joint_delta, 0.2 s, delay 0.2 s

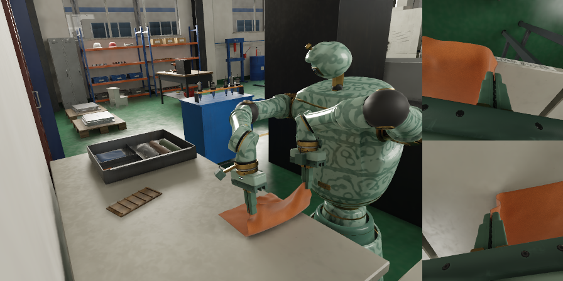R joints 111 -7 -100 49 -101 95 26, 600 77 100, 0 14 -99, 1 -99 -14, 2. L joints 128 18 -107 132 125 -94 139, 358 76 100, 13 14 -98, -2 99 14, 2. Torso joints 211. Base. Camera 1055 639 570, -48 -82 -32, -85 53 -7

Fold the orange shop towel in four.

R490584516592503466522498 L502420496443520500517498
